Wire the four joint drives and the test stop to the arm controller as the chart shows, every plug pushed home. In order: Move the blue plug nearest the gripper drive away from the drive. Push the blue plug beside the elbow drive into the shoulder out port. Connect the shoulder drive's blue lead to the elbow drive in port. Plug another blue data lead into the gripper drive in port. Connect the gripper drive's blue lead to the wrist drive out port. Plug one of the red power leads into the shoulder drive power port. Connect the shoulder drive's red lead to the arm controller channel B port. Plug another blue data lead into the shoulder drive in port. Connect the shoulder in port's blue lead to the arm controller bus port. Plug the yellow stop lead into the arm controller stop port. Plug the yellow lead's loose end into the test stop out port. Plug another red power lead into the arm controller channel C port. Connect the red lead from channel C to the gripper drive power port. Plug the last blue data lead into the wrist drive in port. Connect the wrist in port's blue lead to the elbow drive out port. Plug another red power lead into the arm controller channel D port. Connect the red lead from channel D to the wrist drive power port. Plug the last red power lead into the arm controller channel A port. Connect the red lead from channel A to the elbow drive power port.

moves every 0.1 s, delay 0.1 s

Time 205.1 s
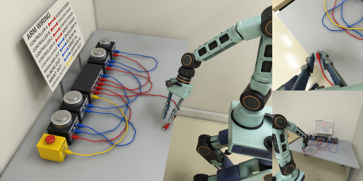C543 R534749470467587462425500567025e619628479

R502520499
R501513500
R500507500
R500503500
hold
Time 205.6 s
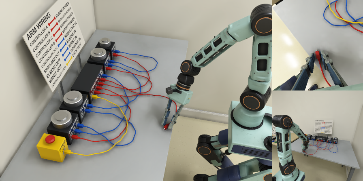C543 R534756470467587462425500566025e614629482

hold
R500500500500500500475
hold
hold
hold
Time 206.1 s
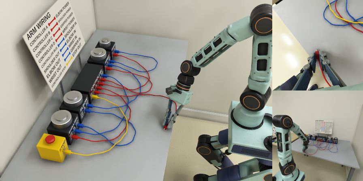C543 R534756470467587462425500566013e614629482

hold
hold
hold
hold
R497490500500505500500
R492479500500510500500
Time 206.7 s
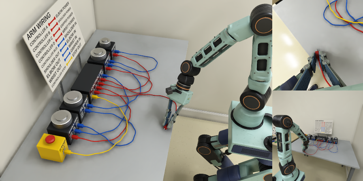C543 R534756470467587462426500567013e614629482

R483471500500513501500
R473469501500515500500
R461472503500515500500
R452478503500515500500
R447487503500515500500
